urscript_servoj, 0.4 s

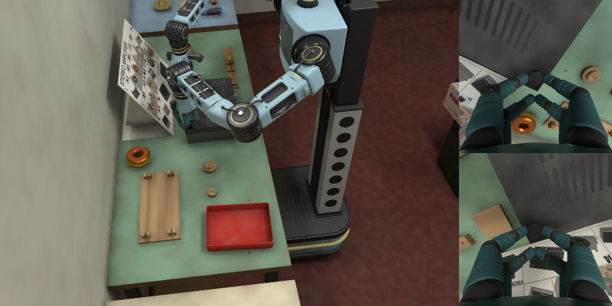R joints 86 38 -97 96 86 -81 -11, 486 -139 919, 0 0 -100, 34 94 0, 19, tips 19 -18 130, 19 16 131, -19 7 127, -19 -7 127. L joints 69 33 -75 95 72 -94 -1, 484 114 918, 0 0 -100, -49 87 0, 19, tips 18 18 130, 19 -17 130, -19 -8 127, -19 6 127. Torso joints 721. Base. Camera 414 1321 2030, -4 -68 -73, -99 10 -4
servoj([1.5054, 0.6568, -1.6960, 1.6776, 1.4994, -1.4101, -0.1945]) # right
rq_move(213) # right
set_thumb([0.019, -0.018, 0.130]) # right
set_index([0.019, 0.016, 0.131]) # right
set_middle([-0.019, 0.007, 0.127]) # right
set_ring([-0.019, -0.007, 0.127]) # right
servoj([1.1963, 0.5694, -1.3106, 1.6534, 1.2605, -1.6445, -0.0221]) # left
rq_move(212) # left
set_thumb([0.018, 0.018, 0.130]) # left
set_index([0.019, -0.017, 0.130]) # left
set_middle([-0.019, -0.008, 0.127]) # left
set_ring([-0.019, 0.006, 0.127]) # left
set_torso([0.721])
set_base([0.000, 0.000, 0.0000])

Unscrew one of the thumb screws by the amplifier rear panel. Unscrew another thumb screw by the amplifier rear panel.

servoj([1.5222, 0.6077, -1.7147, 1.6726, 1.5063, -1.4015, -1.2577]) # right
rq_move(247) # right
set_thumb([0.019, -0.012, 0.129]) # right
set_index([0.019, 0.004, 0.126]) # right
set_middle([-0.019, 0.005, 0.127]) # right
set_ring([-0.019, -0.006, 0.126]) # right
servoj([1.0938, 0.6129, -1.2051, 1.7516, 1.2028, -1.7052, 1.0783]) # left
rq_move(246) # left
set_thumb([0.018, 0.010, 0.128]) # left
set_index([0.019, -0.005, 0.126]) # left
set_middle([-0.019, -0.006, 0.126]) # left
set_ring([-0.019, 0.005, 0.126]) # left
